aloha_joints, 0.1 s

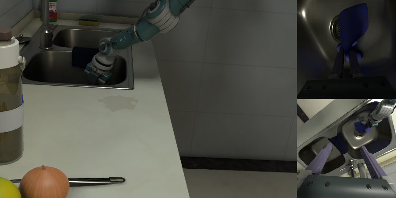R joints 88 31 -67 101 -87 110 -73, 331 -113 1081, -1 3 -100, 60 80 2, 80. L joints 39 5 -74 40 40 -35 114, 403 49 699, 35 -20 -92, -86 32 -40, 11. Torso joints 603. Camera 301 1329 1260, -9 -92 -39, -99 6 8
[0.674, 0.094, -1.291, 0.705, 0.697, -0.612, 1.990, 0.14, 1.529, 0.547, -1.164, 1.763, -1.513, 1.925, -1.281, 1.00, 0.603]

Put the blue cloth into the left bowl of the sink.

[0.673, 0.011, -1.279, 0.514, 0.769, -0.518, 1.878, 0.08, 1.529, 0.547, -1.163, 1.763, -1.513, 1.924, -1.281, 1.00, 0.603]
